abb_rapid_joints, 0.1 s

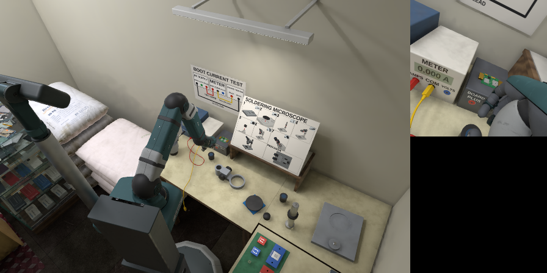R joints 11 51 114 -19 28, 581 -70 936, 5 28 -96, 83 -54 -11, 11, tips 17 28 106, 17 66 108, 6 44 74. Torso joints 809. Base. Camera -416 -466 2156, 64 26 -72, 28 -95 -9
MoveAbsJ [10.8,50.9,114.1,-18.6,27.9], vmax, fine, tool0;
g_MoveTo 11.3;
Set_thumb [17.4,28.4,106.2];
Set_index [17.4,65.8,107.7];
Set_middle [6.5,43.6,74.2];
Set_torso [808.8];
Set_base [0.0,0.0,0.0];

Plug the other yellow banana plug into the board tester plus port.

MoveAbsJ [11.0,51.5,114.4,-20.8,19.9], vmax, fine, tool0;
Set_thumb [17.5,28.3,106.2];
Set_index [17.3,65.7,107.7];
Set_middle [5.7,43.8,73.7];
Set_base [0.1,0.0,0.0];
